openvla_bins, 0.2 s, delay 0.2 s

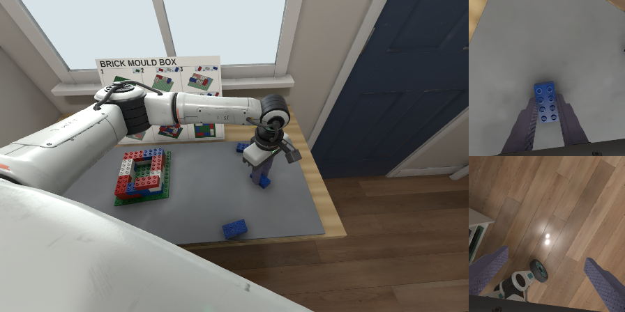R 539 317 270, 0 63 78, 39 72 -58, 128. L 84 68 591, 0 63 78, -75 52 -42, 31. Base. Head 22 51. Camera 530, 0 -63 -78

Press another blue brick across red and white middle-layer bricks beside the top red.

128 128 128 128 128 128 255 128 120 118 128 128 128 0 128 128 128 128 128
